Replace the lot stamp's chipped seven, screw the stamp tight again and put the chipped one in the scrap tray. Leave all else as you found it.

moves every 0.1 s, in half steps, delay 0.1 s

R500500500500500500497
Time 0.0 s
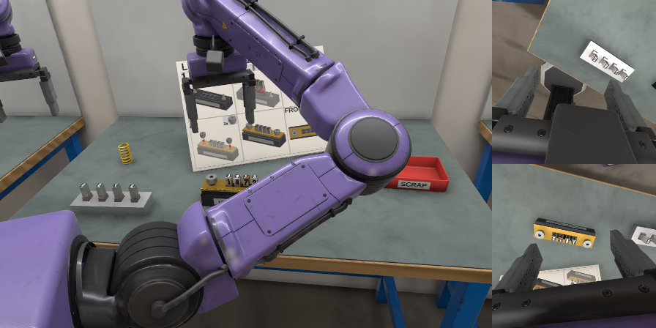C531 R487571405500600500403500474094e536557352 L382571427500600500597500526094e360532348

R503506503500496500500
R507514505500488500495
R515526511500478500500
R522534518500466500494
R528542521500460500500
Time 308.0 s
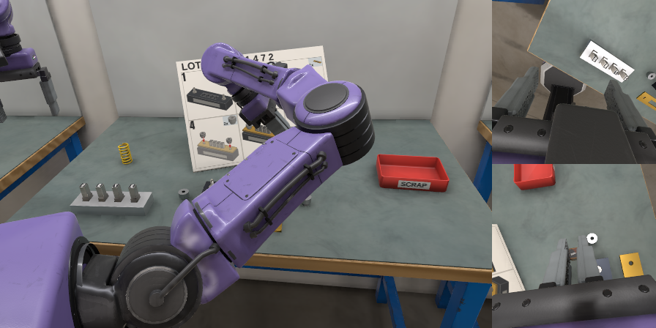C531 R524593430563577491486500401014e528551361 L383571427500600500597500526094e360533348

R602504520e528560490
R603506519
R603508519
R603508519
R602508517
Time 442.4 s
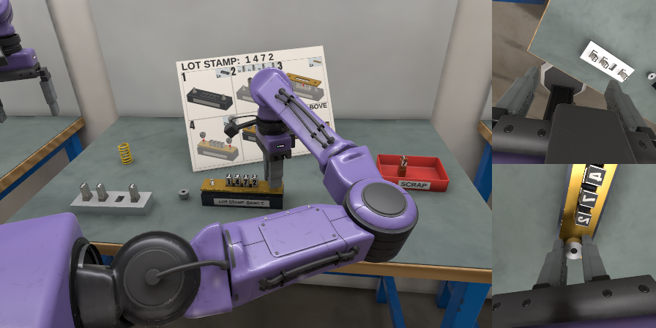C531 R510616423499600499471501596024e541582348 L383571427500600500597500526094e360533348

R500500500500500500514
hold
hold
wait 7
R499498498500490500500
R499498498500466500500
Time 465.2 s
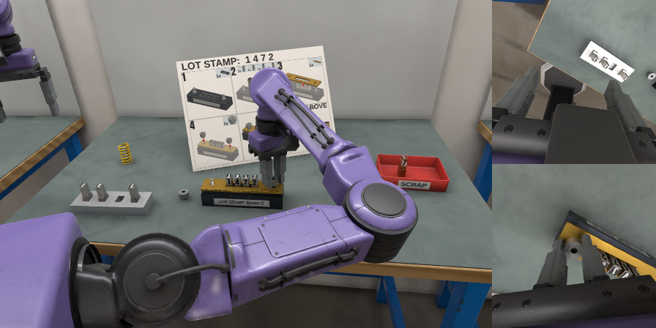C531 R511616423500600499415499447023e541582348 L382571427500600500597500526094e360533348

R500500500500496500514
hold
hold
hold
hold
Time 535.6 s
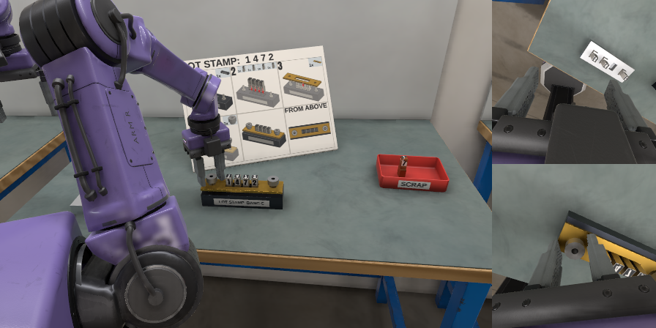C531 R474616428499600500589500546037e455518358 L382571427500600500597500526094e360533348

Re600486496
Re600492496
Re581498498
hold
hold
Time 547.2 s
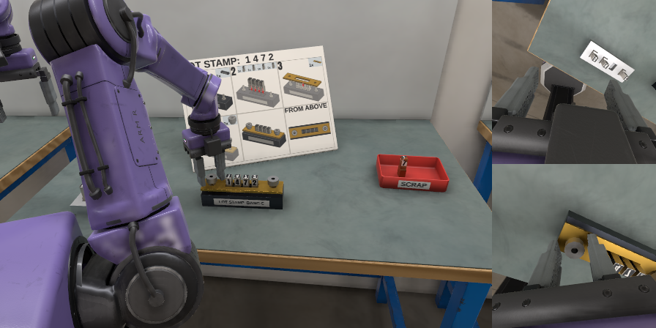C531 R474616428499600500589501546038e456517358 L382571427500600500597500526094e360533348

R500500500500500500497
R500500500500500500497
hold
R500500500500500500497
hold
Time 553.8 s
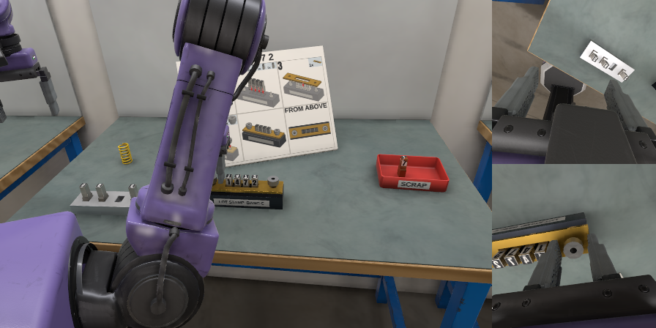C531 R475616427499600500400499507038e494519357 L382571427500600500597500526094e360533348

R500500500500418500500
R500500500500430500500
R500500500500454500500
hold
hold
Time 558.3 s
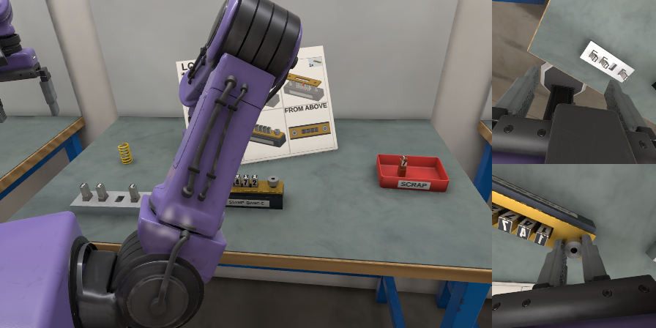C531 R475616427499600500411499454024e502523358 L383571427500600500597500526094e360533348

R500498500500534500500
R500498500500540500500
R500498500500542500500
R500498500500542500500
R500498500500542500500
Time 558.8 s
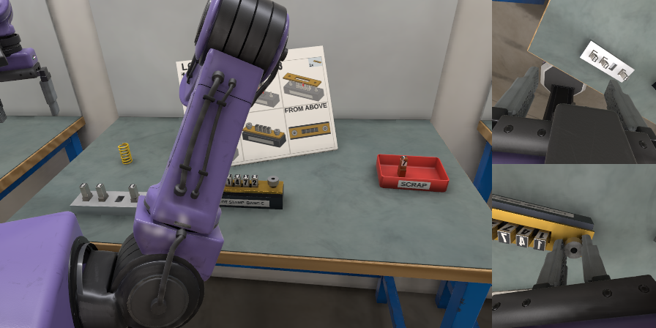C531 R475616427499600500403499474024e498521357 L383571427500600500597500526094e360533348

R499498498500542500500
R499498498500542500500
R499498498500540500500
R499498498500540500500
R499498498500540500500
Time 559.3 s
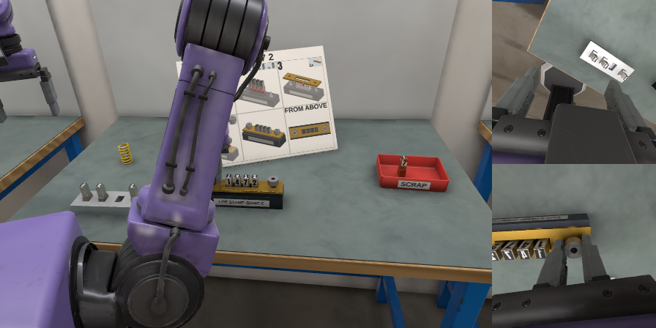C531 R475616427499600500400499503024e493518357 L383571427500600500597500526094e360533348

R499498498500542500500
R499498498500542500500
R499498498500542500500
R499498498500540500500
R499498498500540500500
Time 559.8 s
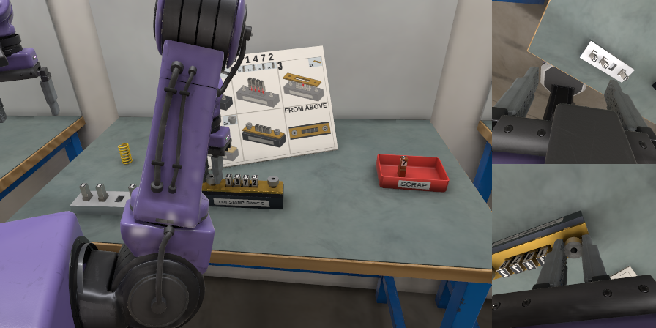C531 R475616427499600500405499532024e488517357 L383571427500600500597500526094e360533348

R499498498500540500500
R499498498500530500500
hold
hold
hold
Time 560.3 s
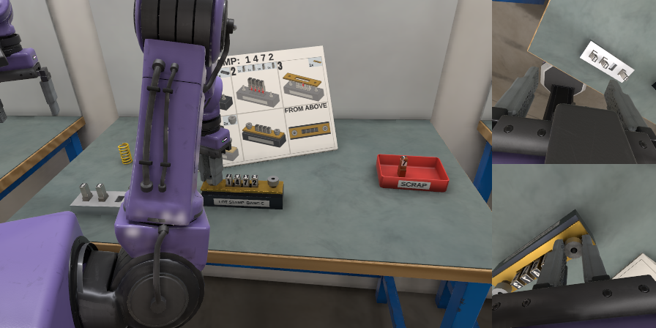C531 R475616427499600501415499553024e483516357 L383571427500600500597500526094e360533348

hold
R499498498500514500500
R499500498498544501500
R499500498498572501500
R499500498498590501500
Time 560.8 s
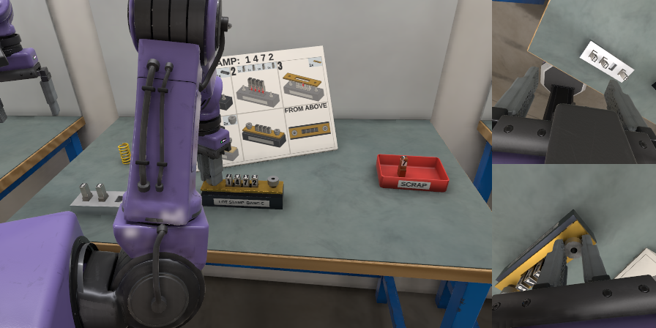C531 R475616427499600501423499564024e482515357 L383571427500600500597500526094e360533348

R499500498500596500500
R499500498500598500500
R499500498500600500500
R499498498500600500500
R499498498500600500500
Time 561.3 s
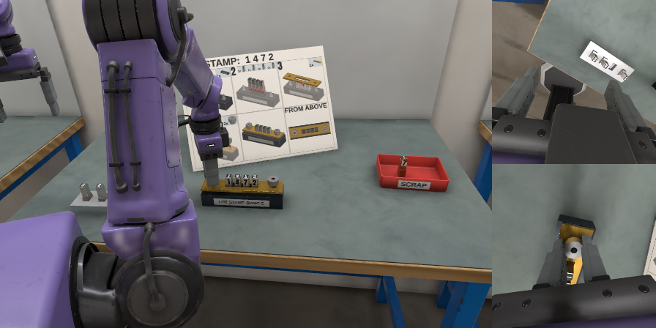C531 R475616427499600501480499598024e470515357 L383571427500600500597500526094e360533348

R499498498499598498500
R499498498497598500500
R499498498497598500500
R499500498500598500500
R499500498500598500500
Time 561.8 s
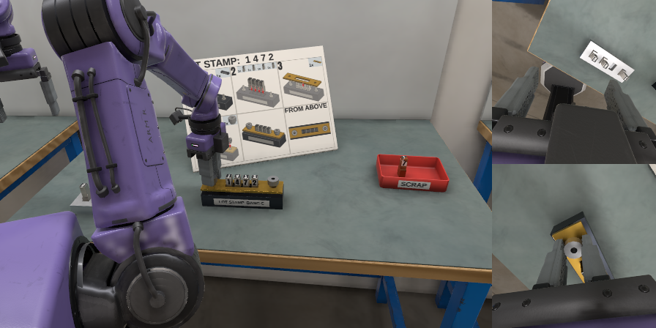C531 R475616427499600500541500591024e460516358 L383571427500600500597500526094e360533348

R499500498500600500500
R499500498500586500500
R499500498500556500500
hold
hold
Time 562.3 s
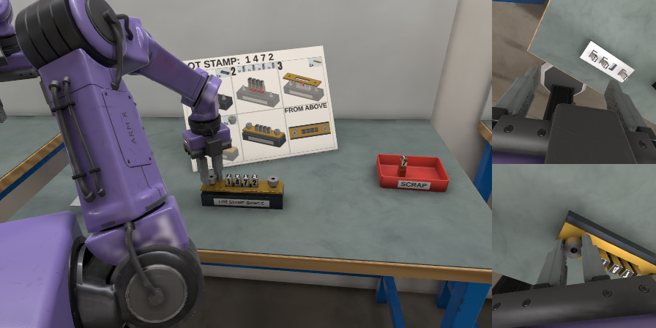C531 R475616427499600501588500548024e452519358 L383571427500600500597500526094e360533348

R500498500499502498497
R500498500499500498497
hold
hold
R500500500500500500514
hold
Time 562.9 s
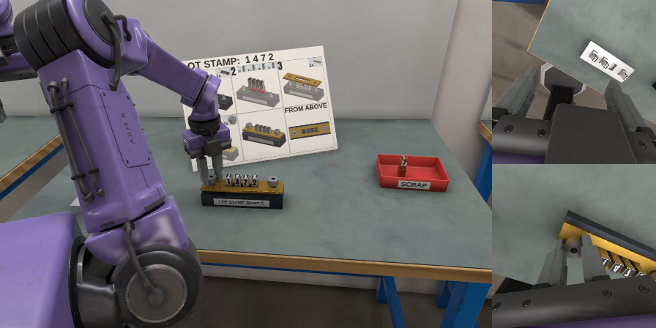C531 R475616427500600500589500546024e451519358 L383571427500600500597500526094e360533348

hold
hold
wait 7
R499498498500488500500
R499498498500464500500
R500500500500440500500
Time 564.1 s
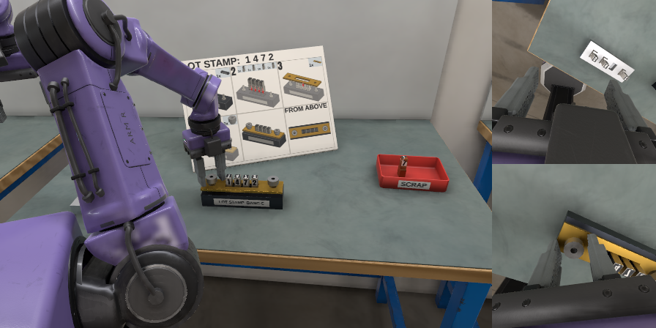C531 R475616428500600500588500547038e451519358 L382571427500600500597500526094e360533348

R500500500500426500500
R500500500500420500500
R500500500502418499500
R500500500502416499500
R500498500502416499500
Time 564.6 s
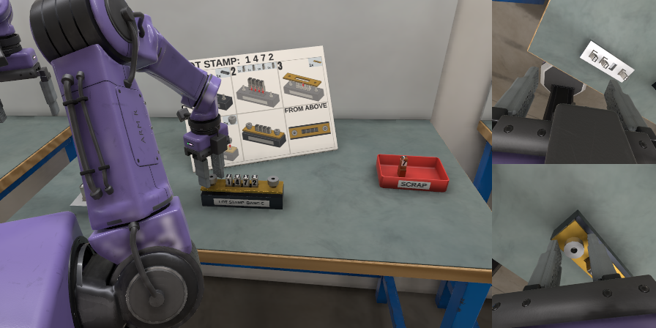C531 R474616427500600500557500582038e457517358 L383571427500600500597500526094e360533348

R500498500500418500500
R500500500500418500500
R500500500500418500500
R500500500500418500500
R499500498500418500500
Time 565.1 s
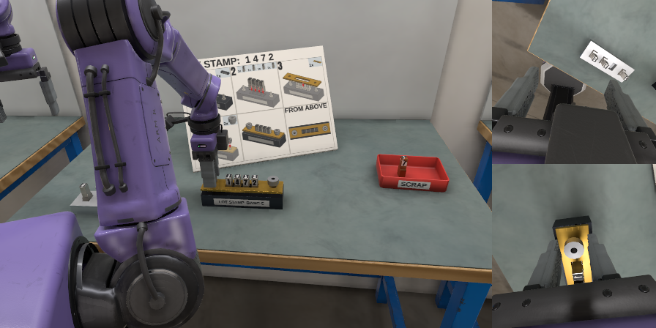C531 R475616427500600501502499600038e465515357 L383571427500600500597500526094e360533348

R499500498500418500500
R500500500500418500500
R500500500500418500500
R500500500500418500500
R498498501500418500500
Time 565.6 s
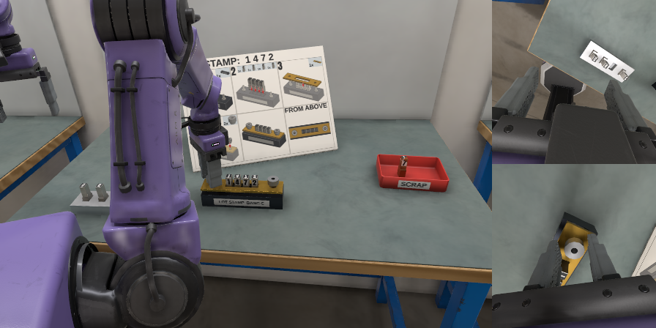C531 R475616427499600501446499584038e474515357 L382571427500600500597500526094e360533348

R500498500500418500500
R500498500500418500500
R500500500500418500500
R499500498501418502500
R500500500503418500500
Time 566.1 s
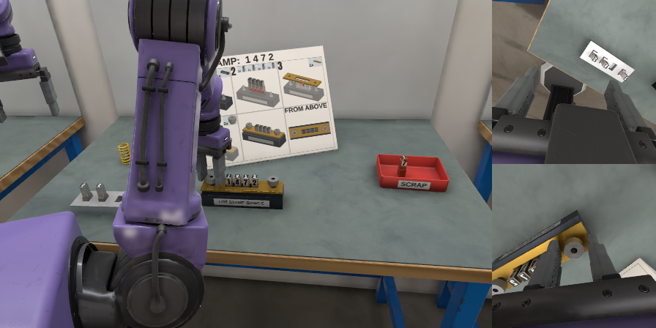C531 R475616427499600500409499541038e483516357 L383571427500600500597500526094e360533348

R500500500502418499500
R500500500502418499500
R499500498500418500500
R500500500500418500500
R500500500500430500500
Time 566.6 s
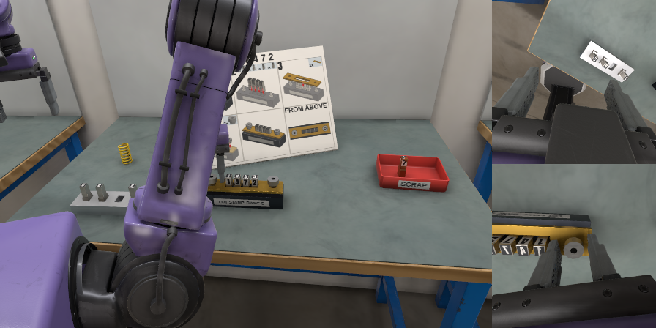C531 R475616427499600501401499490038e492518357 L383571427500600500597500526094e360533348

R500500500500454500500
hold
hold
hold
hold
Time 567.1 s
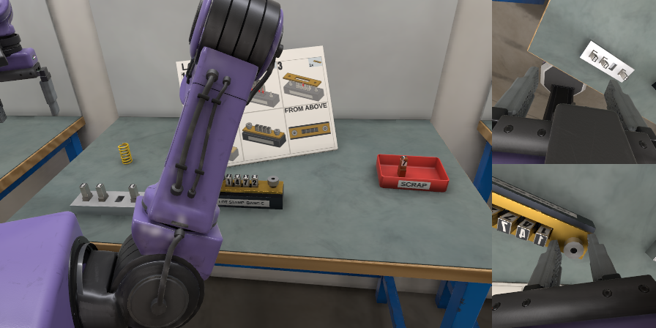C531 R475616427499600500411499454038e497520357 L383571427500600500597500526094e360533348

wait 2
R500500500500500500497
R500500500500500500497
R500500500500500500497
hold
R500500500500500500497
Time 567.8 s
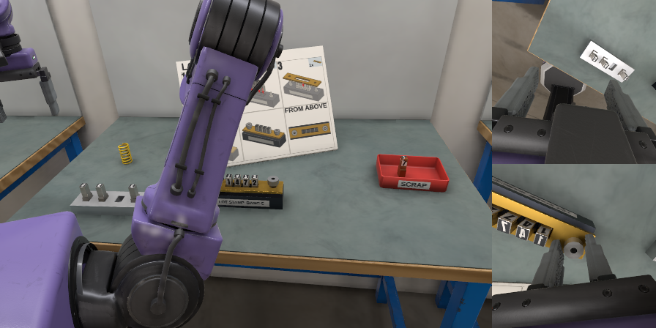C531 R475616427499600500411499454032e498520357 L382571427500600500597500526094e360533348

hold
R500498500500500500497
hold
R500498500500500500497
hold
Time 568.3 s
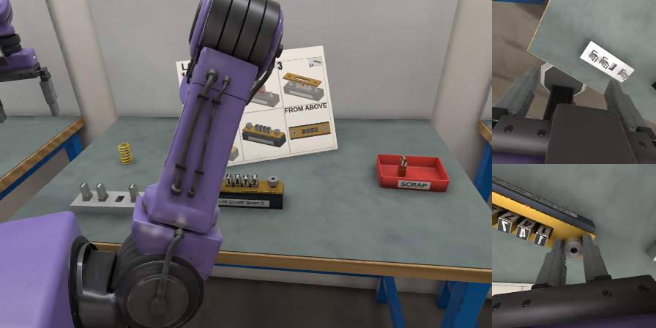C531 R475616427499600500411499454024e498520357 L383571427500600500597500526094e360533348

R499500498500500500497
hold
R499500498500500500497
R499500498500500500497
R499500498500500500497
R500500500500500500497
R500500500500500500497
R500500500500500500497
R500500500500500500497
R500500500500500500497
R500500500500500500497
R500500500500500500497
R500500500500500500497
R500500500500500500497
R500500500500500500497
R500500500500500500497
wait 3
R500500500500516500500
R500500500500546500500
R500500500500576500500
R500500500500596500500
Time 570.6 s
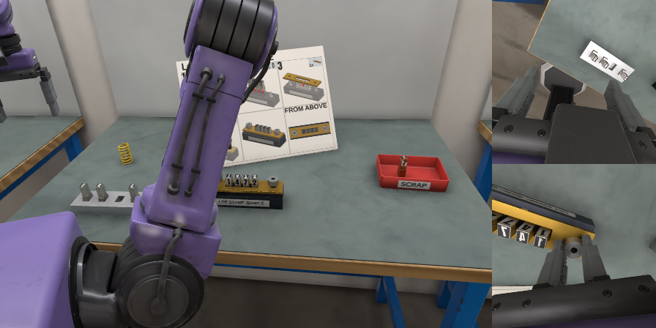C531 R475616427499600500406499466024e496520357 L383571427500600500597500526094e360533348

R499500498500604500500
R499500498500606500500
R499500498497606500500
R499500498497606500500
R499500498498606501500
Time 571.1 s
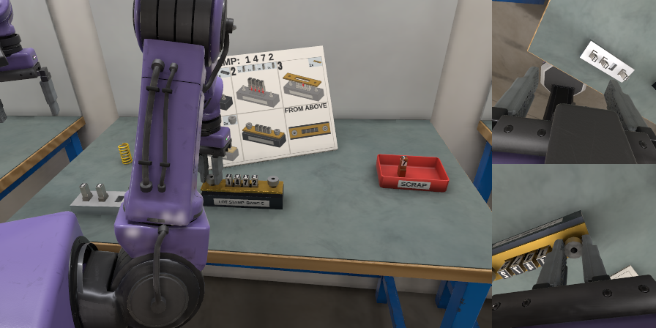C531 R475616427499600501407499537024e483516357 L383571427500600500597500526094e360533348

R499500498500606500500
R499500498500606500500
R500500500500606500500
R500500500499606498500
R500500500499606498500
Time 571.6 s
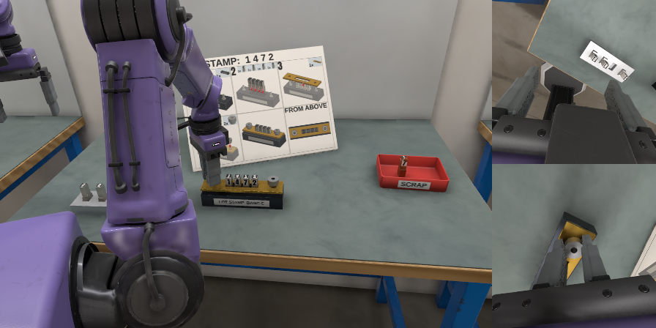C531 R475616427499600501457499590024e470515357 L383571427500600500597500526094e360533348

R500500500500606500500
R500500500500472500500
hold
hold
hold
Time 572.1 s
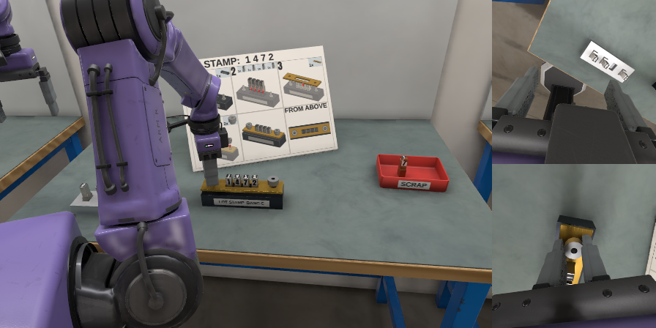C531 R474616427500600501472499596024e465515357 L382571427500600500597500526094e360533348

hold
R500500500500502500514
R500500500500504500500
hold
hold
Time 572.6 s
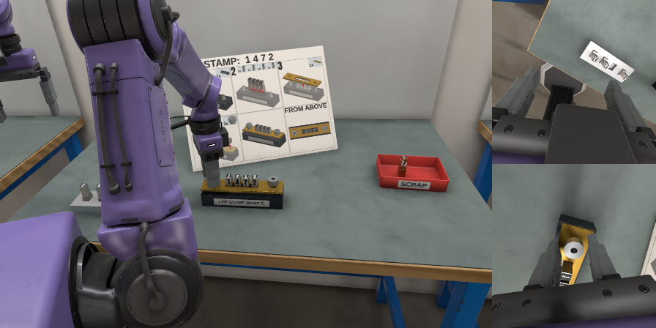C531 R475616427499600500468499595038e467515357 L383571427500600500597500526094e360533348

hold
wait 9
R500500500500488500500
R500500500500464500500
R500500500500440500500
R500500500500426500500
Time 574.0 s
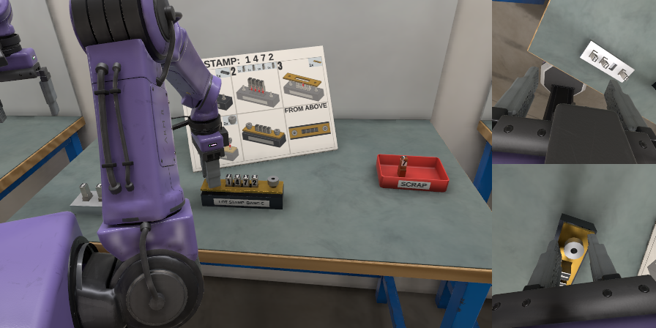C531 R474616427499600500459499591038e467515357 L382571427500600500597500526094e360533348

R500498500502420499500
R500498500502418499500
R499500498500418500500
R499500498500418500500
R500500500500418500500
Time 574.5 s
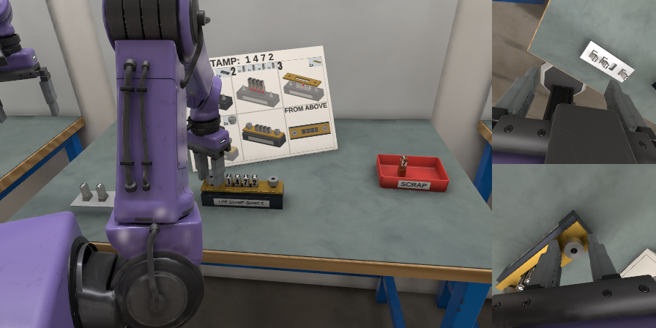C531 R475616427499600500417499555038e476515357 L382571427500600500597500526094e360533348

R500500500500430500500
R500500500500454500500
hold
hold
hold
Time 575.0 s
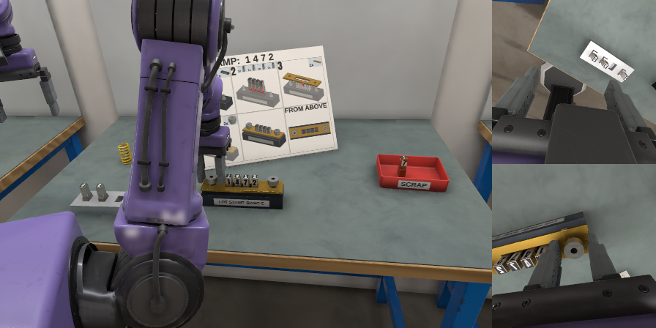C531 R475616427499600500402499521038e483516357 L383571427500600500597500526094e360533348

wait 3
R500500500500500500497
R500500500500500500497
R500500500500500500497
hold
R500500500500500500497
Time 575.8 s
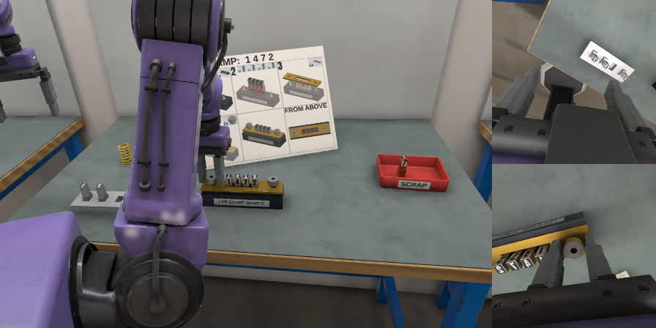C531 R475616427499600500402499521032e483516357 L382571427500600500597500526094e360533348

hold
R500498500500500500497
hold
R499498498500500500497
hold
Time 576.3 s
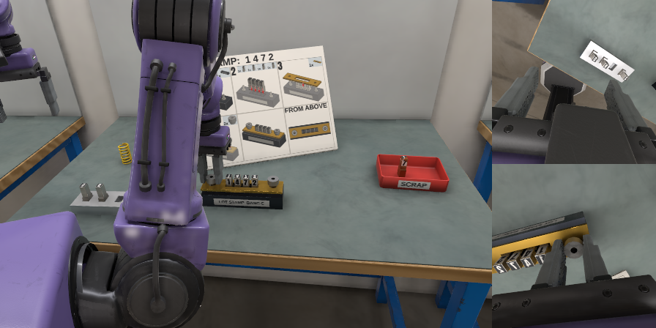C531 R475616427499600500402499521025e483516357 L383571427500600500597500526094e360533348

R499500498500500500497
R499500498500500500497
R499500498500500500497
R499500498500500500497
R500500500500500500497
R500500500500500500497
R500500500500500500497
R500500500500500500497
R500500500500500500497
R500500500500500500497
R500500500500500500497
R500500500500500500497
R500500500500500500497
R500500500500500500497
R500500500500500500497
R500500500500500500497
R500500500500500500497
R500500500500500500497
R500500500500500500497
R500500500500500500497
R500500500500500500497
R500500500500500500497
R500500500500500500497
R500500500500500500497
R500500500500508500497
R500500500500516500497
R500500500500524500500
R500500500500528500500
R499500498500530500500
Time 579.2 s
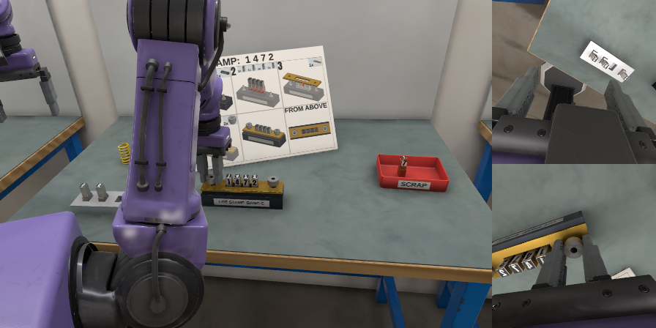C531 R475616427499600500404499529025e482516357 L382571427500600500597500526094e360533348

R499500498500530500497
R500500500500528500497
R500500500500528500497
R500500500500528500497
R500500500500530500497
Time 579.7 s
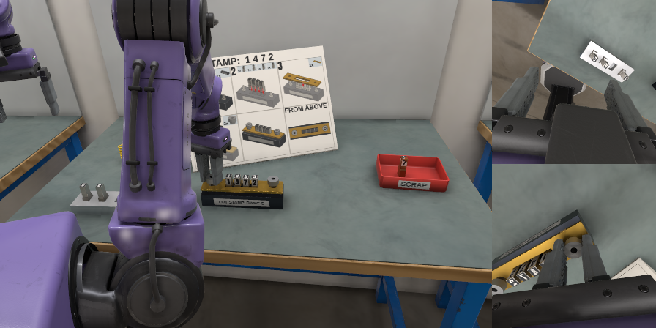C531 R475616427499600500412499548024e478515357 L383571427500600500597500526094e360533348

R500500500500530500497
R500500500500498500497
hold
hold
hold
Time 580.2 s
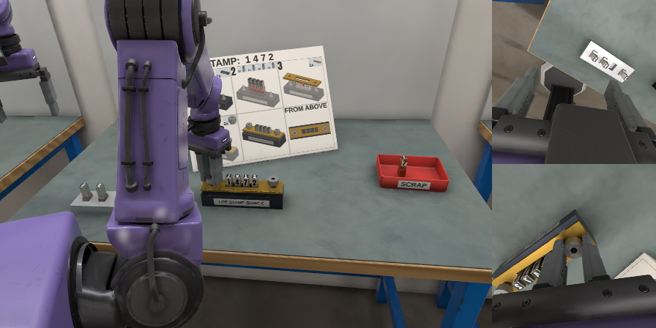C531 R475616427499600500416499554024e476515357 L382571427500600500597500526094e360533348

hold
R500500500500500500514
hold
hold
hold
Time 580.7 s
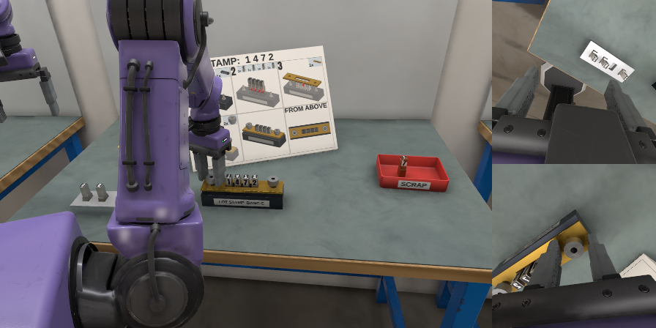C531 R475616427499600500415499553038e476515357 L383571427500600500597500526094e360533348

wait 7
R500500500500488500500
R500500500500464500500
R499500498500440500500
R499498498500426500500
R502500499500420500500
R500500500502418499500
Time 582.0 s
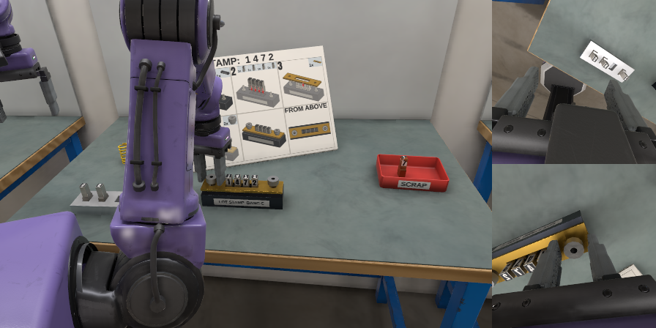C531 R475616427499600500404499529038e481515357 L382571427500600500597500526094e360533348

R500500500502418499500
R500500500502418499500
R500500500500418500500
R500500500500428500500
R500500500500454500500
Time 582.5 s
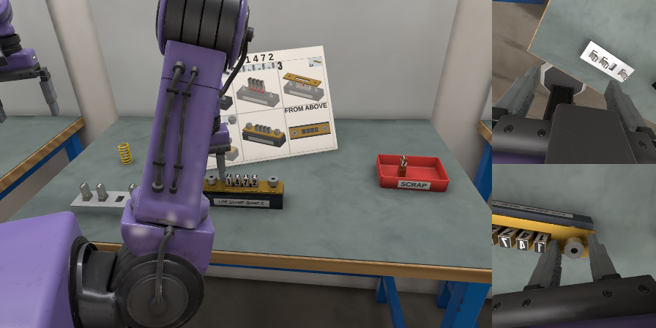C531 R475616427500600500404500472038e490517357 L382571427500600500597500526094e360533348

hold
hold
R499498498
R499498498500500500500
hold
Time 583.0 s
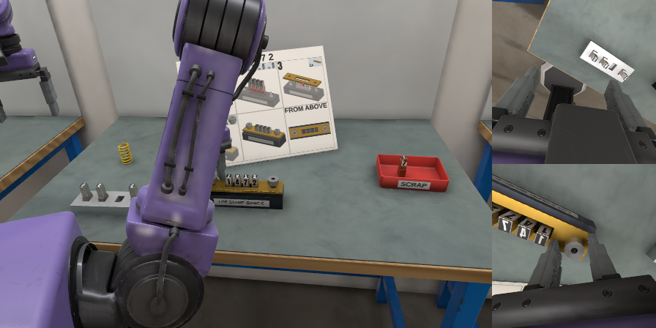C531 R475616427500600500412500453038e493519357 L382571427500600500597500526094e360533348

hold
R500500500500500500492
hold
R500500500500500500492
hold
R500500500500500500492
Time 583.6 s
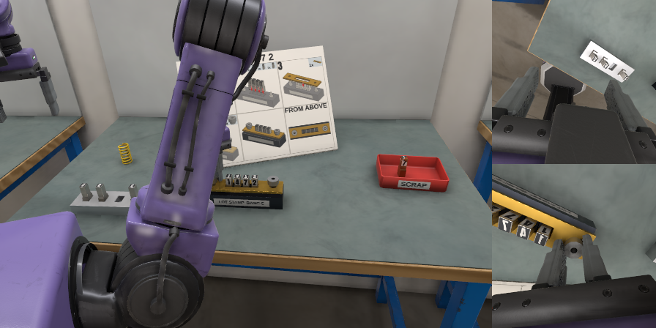C531 R475616427500600500412500453025e493518357 L382571427500600500597500526094e360533348

hold
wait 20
R500500500500504500500
R499500498500512500500
R499500498500522500500
R499500498500528500500
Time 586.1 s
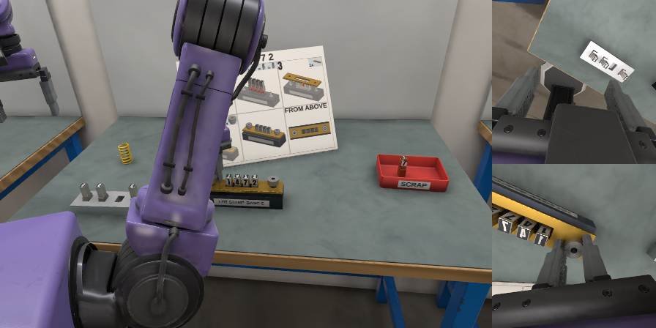C531 R475616427500600500410500456025e493518357 L383571427500600500597500526094e360533348

R500500500500530500500
R500500500500530500500
R500500500500528500500
R500500500500528500500
R500500500500528500500
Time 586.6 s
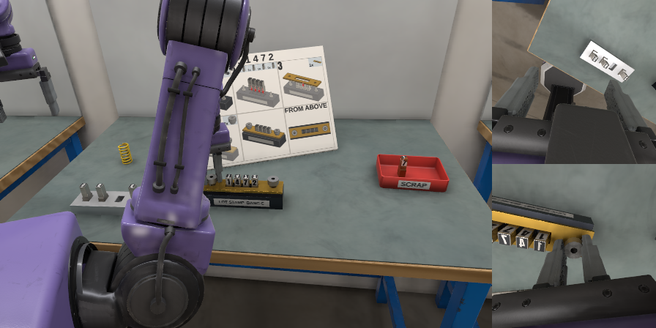C531 R475616427500600500403500475024e489517357 L382571427500600500597500526094e360533348

R500500500500530500500
R500500500500530500500
R500500500500530500500
R500500500500530500500
R499500498500532500500
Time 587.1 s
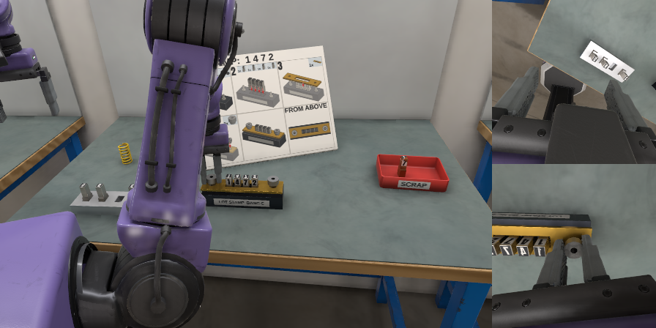C531 R475616427500600500400500494024e486516357 L383571427500600500597500526094e360533348

R499500498500532500500
R500500500500492500500
hold
hold
hold
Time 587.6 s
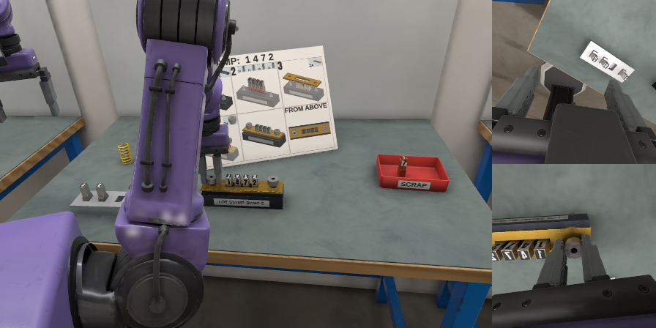C531 R475616427500600501400500499024e484516357 L382571427500600500597500526094e360533348

hold
R500500500500502500515
R500500500500502500514
hold
hold
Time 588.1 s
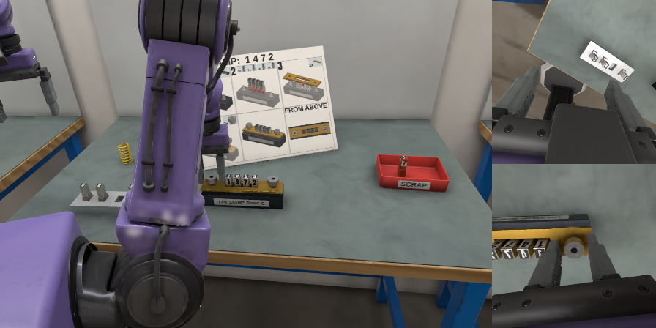C531 R475616427500600500400500498037e484516357 L382571427500600500597500526094e360533348

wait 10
R500500500500488500500
R500500500500464500500
R500500500500440500500
R500500500500424500500
R500498500500418500500
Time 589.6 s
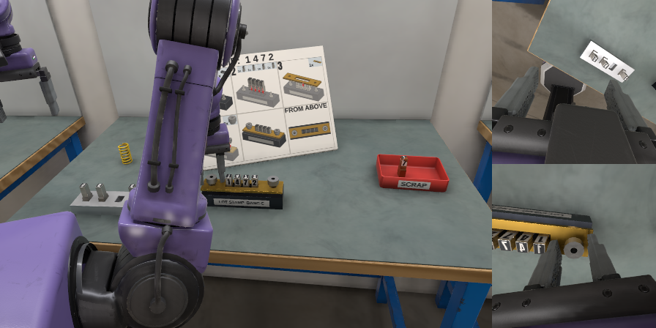C531 R475616427500600500403500478037e487517357 L382571427500600500597500526094e360533348

R499498498502418499500
R500498500502418499500
R499500498502418499500
R500500500500418500500
R500500500500430500500
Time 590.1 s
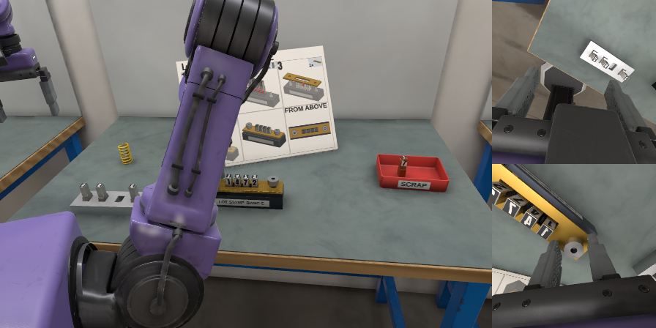C531 R475616427500600501431500428037e496520357 L382571427500600500597500526094e360533348

R500500500500454500500
R500500500
hold
hold
hold
